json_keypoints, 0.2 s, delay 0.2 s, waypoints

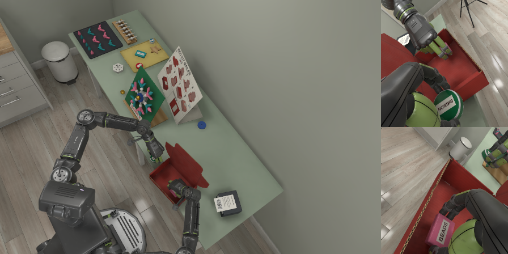R 486 -70 906, 0 0 -100, -15 99 0, 50, tips 15 15 124, 24 80 126, 6 80 125, -10 43 56, -22 42 51. L 483 142 982, 0 0 -100, -11 99 0, 48, tips 15 -14 124, 24 -76 125, 6 -79 125, -10 -43 56, -22 -42 51. Base. Camera 207 -362 2444, 34 33 -88, 82 -57 10
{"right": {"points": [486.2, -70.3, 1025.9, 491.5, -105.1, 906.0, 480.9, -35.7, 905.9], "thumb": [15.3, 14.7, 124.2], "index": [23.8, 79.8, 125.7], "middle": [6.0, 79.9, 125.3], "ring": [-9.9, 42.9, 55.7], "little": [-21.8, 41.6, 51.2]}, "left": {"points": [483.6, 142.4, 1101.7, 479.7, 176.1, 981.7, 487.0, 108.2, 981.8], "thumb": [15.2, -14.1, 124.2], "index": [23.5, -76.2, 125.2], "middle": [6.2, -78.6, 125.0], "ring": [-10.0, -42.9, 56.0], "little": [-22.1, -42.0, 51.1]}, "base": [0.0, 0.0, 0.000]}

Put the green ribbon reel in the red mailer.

{"right": {"points": [484.7, -68.7, 1000.6, 489.3, -96.5, 880.6, 480.9, -41.0, 880.5], "thumb": [16.0, 28.8, 122.3], "index": [22.7, 71.7, 124.3], "middle": [6.4, 73.1, 123.7], "ring": [-10.1, 42.8, 55.6], "little": [-21.1, 40.7, 52.0]}, "left": {"points": [483.9, 142.1, 1102.2, 480.5, 168.5, 982.1, 486.3, 114.7, 982.3], "thumb": [15.8, -29.1, 122.2], "index": [22.7, -68.8, 124.2], "middle": [6.2, -71.3, 123.4], "ring": [-10.1, -43.0, 55.9], "little": [-21.8, -42.1, 51.1]}, "base": [-0.1, 0.4, 0.000]}
